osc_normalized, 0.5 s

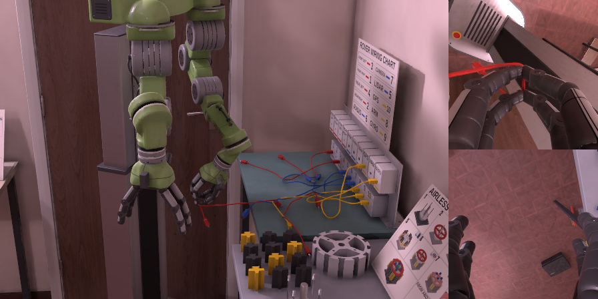R 297 -617 297, 0 0 -100, 100 7 0, 126, tips 18 -74 147, 18 74 147, -18 74 147, -18 -74 147. L 157 -56 66, -51 -8 -86, -68 -57 46, 0, tips 17 2 146, 18 -6 147, -18 -4 146, -18 4 147. Base. Camera 847 -1629 918, -33 87 -37, 93 36 1

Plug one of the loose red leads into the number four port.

[0.000, 0.000, 0.000, 0.000, 0.000, 0.000, -1.00, 0.000, 0.000, 0.000, 0.000, 0.000, 0.000, 0.000, 0.000, 0.000, 0.000, 0.000, 0.000, -0.036, 0.014, 0.216, -0.049, 0.047, 0.012, 1.00, 0.000, 0.000, 0.000, 0.000, 0.000, 0.000, 0.000, 0.000, 0.000, 0.000, 0.000, 0.000, 0.000, 0.000, 0.000]
